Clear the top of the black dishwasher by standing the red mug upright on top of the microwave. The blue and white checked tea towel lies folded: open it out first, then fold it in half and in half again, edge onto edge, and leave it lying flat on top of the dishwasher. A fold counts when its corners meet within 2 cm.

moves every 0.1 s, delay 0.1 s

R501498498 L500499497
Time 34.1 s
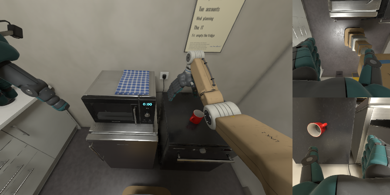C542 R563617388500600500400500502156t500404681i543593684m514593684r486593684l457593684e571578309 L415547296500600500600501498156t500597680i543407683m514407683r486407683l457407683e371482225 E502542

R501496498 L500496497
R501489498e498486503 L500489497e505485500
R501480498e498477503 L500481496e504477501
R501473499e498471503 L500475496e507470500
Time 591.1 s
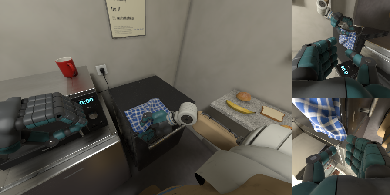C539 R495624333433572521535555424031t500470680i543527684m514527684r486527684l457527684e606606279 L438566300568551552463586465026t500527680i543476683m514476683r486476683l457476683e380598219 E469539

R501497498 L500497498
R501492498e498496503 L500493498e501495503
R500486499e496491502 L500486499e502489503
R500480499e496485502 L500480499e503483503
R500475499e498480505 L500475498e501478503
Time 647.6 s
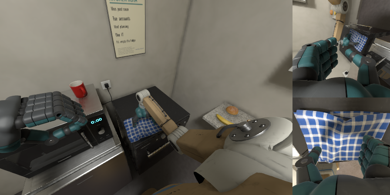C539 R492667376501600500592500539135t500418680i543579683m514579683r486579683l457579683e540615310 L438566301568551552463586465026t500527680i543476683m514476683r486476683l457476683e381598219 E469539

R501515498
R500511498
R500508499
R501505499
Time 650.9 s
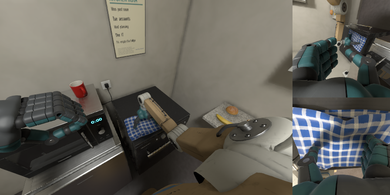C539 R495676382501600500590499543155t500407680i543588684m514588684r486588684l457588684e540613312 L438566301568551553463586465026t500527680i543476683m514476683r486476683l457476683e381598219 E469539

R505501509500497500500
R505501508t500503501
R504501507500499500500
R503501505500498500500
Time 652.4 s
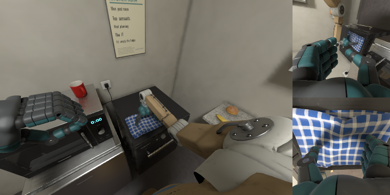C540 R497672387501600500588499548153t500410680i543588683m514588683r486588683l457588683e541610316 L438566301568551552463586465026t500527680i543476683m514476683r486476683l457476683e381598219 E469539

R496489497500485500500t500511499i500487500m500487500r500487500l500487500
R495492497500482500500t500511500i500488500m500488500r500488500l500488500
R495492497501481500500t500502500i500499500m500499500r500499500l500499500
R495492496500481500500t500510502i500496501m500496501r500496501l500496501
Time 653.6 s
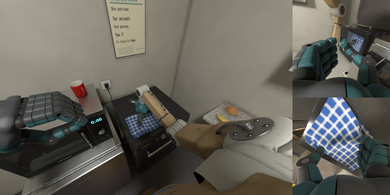C540 R491662384500600502531498595115t500429681i543570684m514570684r486570684l457570684e539610316 L438566301568551552463586465026t500527680i543476683m514476683r486476683l457476683e381598219 E469539

R495492496500482500500t500496499
R495492496500481500500
R495492496500481500500
R495492496500482500500
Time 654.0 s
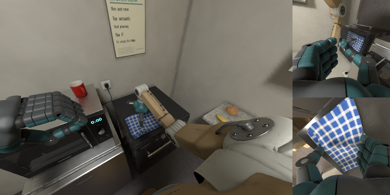C540 R489659383499600503504497600118t500427680i543571684m514571684r486571684l457571684e538610316 L438566301568551552463586465026t500527680i543476683m514476683r486476683l457476683e381598219 E469539

R496493496500482500500
R496493497500482500500
R496492497500482500500
R496492496500482500500
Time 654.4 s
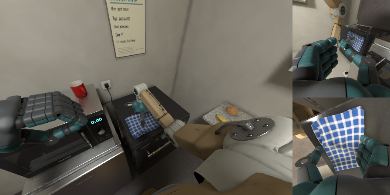C540 R486657382499600503476497597118t500426680i543571684m514571684r486571684l457571684e536610316 L438566301568551552463586465026t500527680i543476683m514476683r486476683l457476683e381598219 E469539

R496493496500483500500
R497495497500489500500
hold
hold
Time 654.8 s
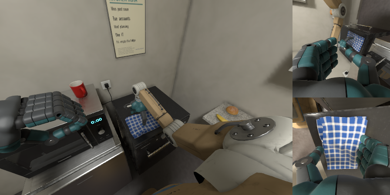C539 R485654381498600502454497589118t500426680i543571684m514571684r486571684l457571684e535610316 L438566301568551552463586465026t500527680i543476683m514476683r486476683l457476683e381598219 E469539

hold
R502499505500508500500t500494500i500506500m500506500r500506500l500506500
R502499511500516500500t500489500i500511500m500511500r500511500l500511500
R502498513500519500500t500490500
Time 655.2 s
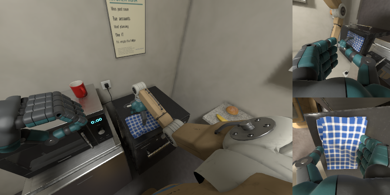C539 R485654382499600502458497591120t500425680i543572684m514572684r486572684l457572684e535609316 L438566301568551553463586465026t500527680i543476683m514476683r486476683l457476683e381598219 E469539

R502498512500519500500
R502499511500518500500
R502499510500518500500
R502499509500518501500
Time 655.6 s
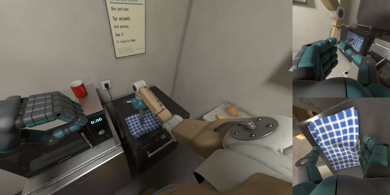C540 R485655388499600502485498599139t500416680i543581684m514581684r486581684l457581684e534606320 L438566301568551553463586465026t500527680i543476683m514476683r486476683l457476683e381598219 E469539

R502499510501518501500
R502500509501518500500
R501501508500519500500
R501500508500518500500
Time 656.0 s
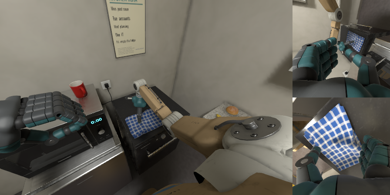C540 R486655392500600502512498599140t500415680i543581684m514581684r486581684l457581684e533603323 L438566301568551553463586465026t500527680i543476683m514476683r486476683l457476683e381598219 E469539

R501500507500518500500
R501501506500518500500
R501501506501518501500
R502501506501518501500
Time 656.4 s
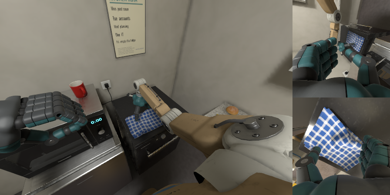C540 R486656396500600501539499592140t500415680i543581684m514581684r486581684l457581684e532600326 L438566301568551553463586465026t500527680i543476683m514476683r486476683l457476683e381598219 E469539

R502502505500518500500
R501502504500518500500
R501502503500518500500
R502502503500518500500
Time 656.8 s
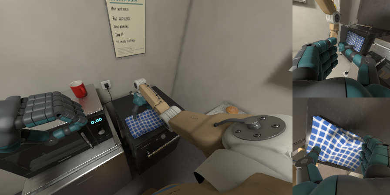C540 R486658399500600501563500578140t500415680i543581684m514581684r486581684l457581684e531598328 L438566301568551553463586465026t500527680i543476683m514476683r486476683l457476683e381598219 E469539

R501502503500518500500
R501503502500518500500
R501503501501518500500
R501503500501518500500
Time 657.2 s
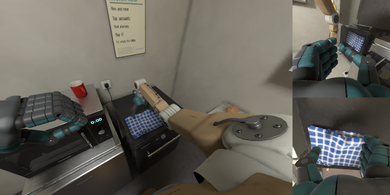C540 R486660401500600500582500558140t500415680i543581684m514581684r486581684l457581684e530596329 L438566300568551553463586465026t500527680i543476683m514476683r486476683l457476683e381598219 E469539

R501505499500518501500
R500507499500514501500
R501511499500508500500
R500513498500503500500
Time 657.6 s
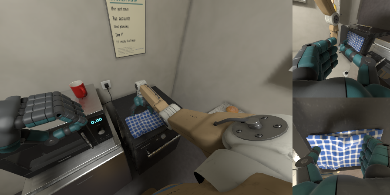C540 R486663401499600500594501535140t500415680i543581684m514581684r486581684l457581684e530596329 L438566300568551552463586465026t500527680i543476683m514476683r486476683l457476683e381598219 E469539

R501515498
R501515498
R501514497
R500511497
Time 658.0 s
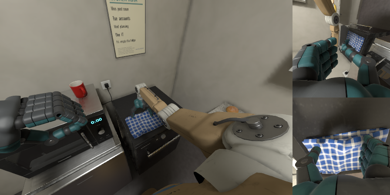C540 R486670401500600499595501532140t500415680i543581684m514581684r486581684l457581684e528595329 L438566301568551553463586465026t500527680i543476683m514476683r486476683l457476683e381598219 E469539

R501508498
R501506498
R501504498
R500502497m500500499
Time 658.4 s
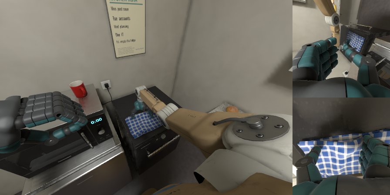C540 R486675401500600500595501533140t500415680i543581684m514581684r486581684l457581684e527595329 L438566300568551553463586465026t500527680i543476683m514476683r486476683l457476683e381598219 E469539

R501502497
hold
Ri500499500r500499500l500499500
hold
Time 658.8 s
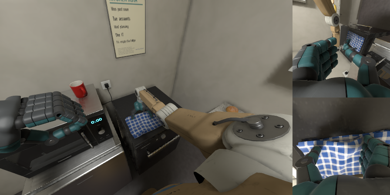C539 R486676402500600501595500533141t500415680i543582684m514582684r486582684l457582684e526595329 L438566301568551553463586465026t500527680i543476683m514476683r486476683l457476683e381598219 E469539

hold
R500501497t500498500i500502500m500502500r500502500l500502500
R499501496t500497500
R498501496t500495500i500504500m500504500r500504500l500504500
hold
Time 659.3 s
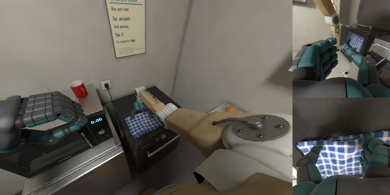C539 R485676402500600501595500532144t500414680i543584683m514584683r486584683l457584683e525594329 L438566301568551552463586465026t500527680i543476683m514476683r486476683l457476683e381598219 E469539

R499501496t500494500i500505500m500505500r500505500l500505500
Rt500494500
Rm500503500
R502501497
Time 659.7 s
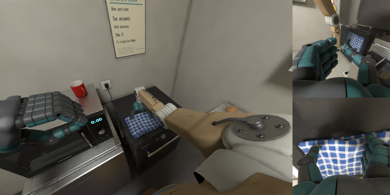C539 R484676401500600501595500533155t500408680i543589683m514589683r486589683l457589683e525594329 L438566301568551553463586465026t500527680i543476683m514476683r486476683l457476683e381598219 E469539

Rt500499500
Rt500504501i500498501m500498501r500498501l500498501
Rt500508502i500496501m500496501r500496501l500496501
Rt500510503i500495501m500495501r500495501l500495501
hold
Rt500506502
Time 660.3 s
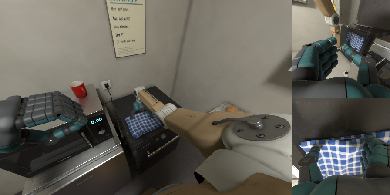C539 R484676401500600501595500533149t500411682i543587684m514587684r486587684l457587684e525594329 L438566301568551553463586465026t500527680i543476683m514476683r486476683l457476683e381598219 E469539

Rt500503501
Rt500501500i500499500m500499500r500499500l500499500
Rt500500499
Rt500499499
Ri500499500m500499500r500499500l500499500
R502501497498501500500t500499500i500501500m500501500r500501500l500501500
R501499498496501501500t500499500
R502498499494501501500t500499499
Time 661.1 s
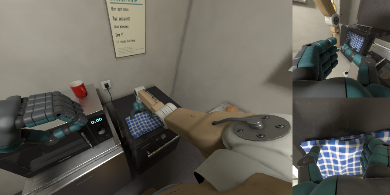C539 R484676402500600500595500532148t500411681i543586684m514586684r486586684l457586684e524593330 L438566301568551552463586465026t500527680i543476683m514476683r486476683l457476683e381598219 E469539

R505497498493500501500t500500499i500498500m500498500r500498500l500498500
R506498497495500502500t500501500i500499500m500499500r500499500l500499500
R507499495t500507502i500496501m500496501r500496501l500496501
R507499494t500515504i500493502m500493502r500493502l500493502
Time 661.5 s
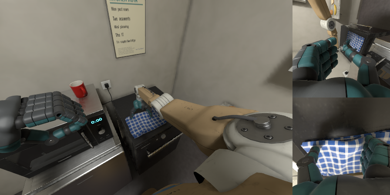C539 R484675403500600494595502531149t500411680i543586683m514586683r486586683l457586683e520583335 L438566301568551553463586465026t500527680i543476683m514476683r486476683l457476683e382598219 E469539

R507500494t500503499i500496500m500496500r500496500l500496500
R506501494499500500500t500502500i500499500m500499500r500499500l500499500
R504503493499500498500t500495497
R503503493499500498500t500501500i500499500m500499500r500499500l500499500
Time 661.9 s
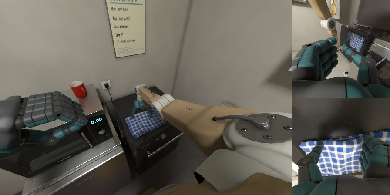C539 R485675403501600494595501531138t500418682i543582684m514582684r486582684l457582684e520584335 L438566301568551553463586465026t500527680i543476683m514476683r486476683l457476683e381598219 E469539

R503502492499500499500t500505501i500497501m500497501r500497501l500497501e485477506
R503501491t500504501i500498500m500498500r500498500l500498500
R503501490t500499500i500500501m500500501r500500501l500500501
R503501490t500493500i500504500m500504500r500504500l500504500
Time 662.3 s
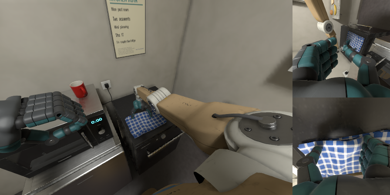C539 R485676404504600495595498531138t500418681i543582684m514582684r486582684l457582684e515576337 L438566301568551553463586465026t500527680i543476683m514476683r486476683l457476683e381598219 E469539

R502501490t500495499i500502500m500502500r500502500l500502500e495496500
R502501489t500490498i500506499m500505499r500505499l500505499e492491503
R502501489499499500500i500504499m500502499r500502499l500502499e493493502
R502501489t500487498i500509500m500506500r500506500l500506500e497501500
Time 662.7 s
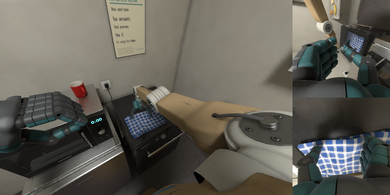C539 R484676404503600495595498531145t500414681i543585684m514585684r486585684l457585684e513575338 L438566301568551553463586465026t500527680i543476683m514476683r486476683l457476683e381598219 E469539

R502501489t500491498i500504500m500501500r500501500l500501500e501508498
R502500489t500488496i500509499m500505500r500505500l500505500e502511497
R503501490t500491497i500508499m500504500e504510497
Rt500493498i500508499e502507498
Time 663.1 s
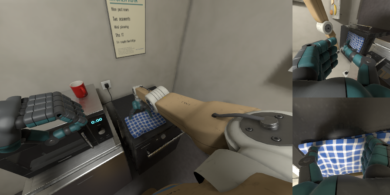C539 R483676403504600495595498532156t500405680i543590683m514590683r486590683l457590683e513575337 L438566301568551552463586465026t500527680i543476683m514476683r486476683l457476683e382598219 E469539

R505500490t500498500i500506499
Rt500501501
Rt500503501m500499500
Rt500503502i500504499
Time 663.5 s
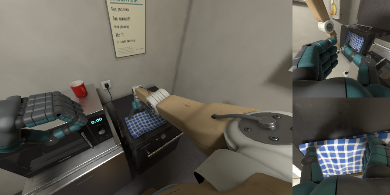C539 R482676403504600495595498532156t500399678i543594683m514594683r486594683l457594683e514578336 L438566301568551553463586465026t500527680i543476683m514476683r486476683l457476683e381598219 E469539

R506495492t500504502
R505490493t500504502
R505484492t500504502i500503499
R505477490i500501500
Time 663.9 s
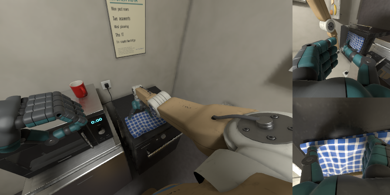C540 R483675402504600495595498532156t500402680i543595683m514595683r486595683l457595683e516582334 L438566301568551552463586465026t500527680i543476683m514476683r486476683l457476683e381598219 E469539

R506478486499497501500t500505500i500495500m500494500r500494500l500494500
R504485485499490501500t500510500i500489500m500489500r500489500l500489500
R501492486500484501500t500507501i500499500m500499500r500499500l500499500
R499495487500482501500t500508502i500498501m500497501r500497501l500497501
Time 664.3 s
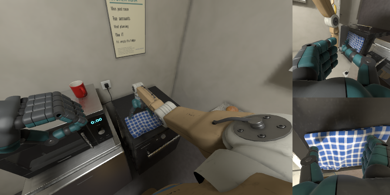C540 R484667398503600495592499538155t500407681i543589684m514589684r486589684l457589684e524593329 L438565300568551552463586465026t500527680i543476683m514476683r486476683l457476683e381598219 E469539

R500495487500482501500t500500499i500496500m500496500r500496500l500496500
R500494487500482501500t500502499i500495500m500495500r500495500l500495500
R500494487501482502500i500496499m500496499r500496499l500496499
R499494487501482502500t500502499i500497500m500497500r500497500l500497500
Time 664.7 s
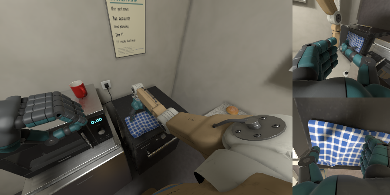C540 R483666393503600497579500562146t500412681i543584684m514584684r486584684l457584684e527600325 L438566301568551552463586465026t500527680i543476683m514476683r486476683l457476683e381598219 E469539

R500495488500482501500t500503500i500499500m500499500r500499500l500499500
R499495489500482501500t500512503i500495501m500495501r500495501l500495501
R500495488500482501500t500500499i500499500m500499500r500499500l500499500
R499494488501482501500t500505501i500497500m500497500r500497500l500497500
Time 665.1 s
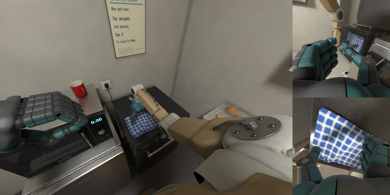C540 R483664389501600499559500581139t500416681i543582684m514582684r486582684l457582684e530604321 L438566301568551552463586465026t500527680i543476683m514476683r486476683l457476683e381598219 E469539

R500495487501483501500t500497498i500501499m500501499r500501499l500501499
R499495487500483501500
R500495488500482501500i500502500m500502500r500502500l500502500
R499494489500482502500
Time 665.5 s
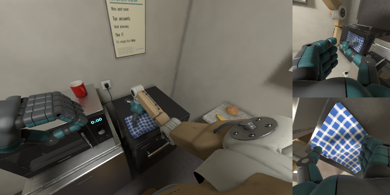C540 R482662384500600501535499594137t500418681i543580683m514580683r486580683l457580683e531608316 L438566301568551552463586465026t500527680i543476683m514476683r486476683l457476683e381598219 E469539

R500495488500483502500
R500495488501482501500t500499500
R500495488501482501500
R499495488500483501500
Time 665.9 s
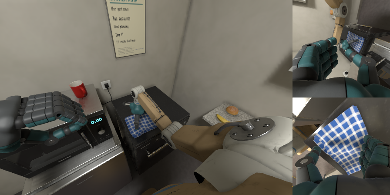C540 R482660379497600502508498600140t500416680i543582684m514582684r486582684l457582684e533612313 L438566301568551552463586465026t500527680i543476683m514476683r486476683l457476683e381598219 E469539

R499494488500482501500
R500494488501482501500
R500495490501485501500
R500497494500492501500
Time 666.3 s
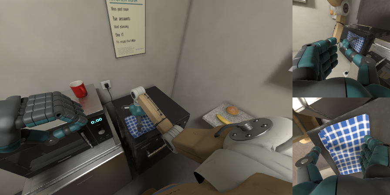C539 R481659374495600502481497598140t500415680i543582684m514582684r486582684l457582684e534614309 L438566301568551552463586465026t500527680i543476683m514476683r486476683l457476683e381598219 E469539

hold
hold
hold
Rt500505500i500496500m500496500r500496500l500496500
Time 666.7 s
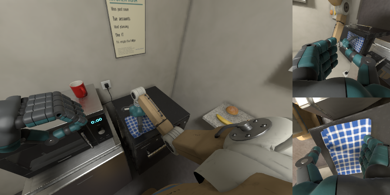C539 R481658373494600502474497597140t500415680i543582684m514582684r486582684l457582684e535615309 L438566301568551552463586465026t500527680i543476683m514476683r486476683l457476683e381598219 E469539

R501498498500501500500t500510500i500490500m500490500r500490500l500490500
R500498497t500512500i500488500m500488500r500488500l500488500
R500499496501502501500t500512500i500489500m500489500r500489500l500489500
R500500495501502501500t500512500i500489500m500489500r500489500l500489500
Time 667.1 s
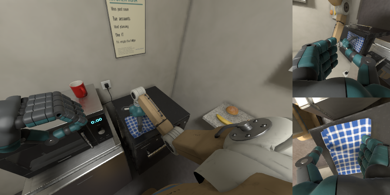C539 R481658373494600502475497597125t500423680i543573684m514573684r486573684l457573684e534615308 L438566301568551552463586465026t500527680i543476683m514476683r486476683l457476683e381598219 E469539

R500500495501502501500t500512500i500488500m500488500r500488500l500488500
R499500495501503501500t500512500i500489500m500489500r500489500l500489500
R499501494501504501500t500512500i500489500m500489500r500489500l500489500
R499501493502504501500t500512500i500488500m500488500r500488500l500488500
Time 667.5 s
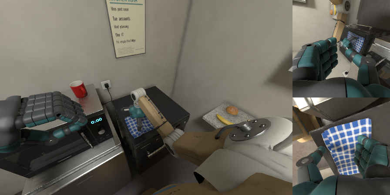C539 R480659371493600503479495598099t500435680i543560684m514560684r486560684l457560684e535616306 L438566301568551552463586465026t500527680i543476683m514476683r486476683l457476683e381598219 E469539

R499501492502503501500t500512500i500488500m500488500r500488500l500488500
R499502492501503502500t500512500i500488500m500488500r500488500l500488500
R499503492501504502500t500512500i500488500m500488500r500488500l500488500
R499504492502505502500t500512500i500488500m500488500r500488500l500488500
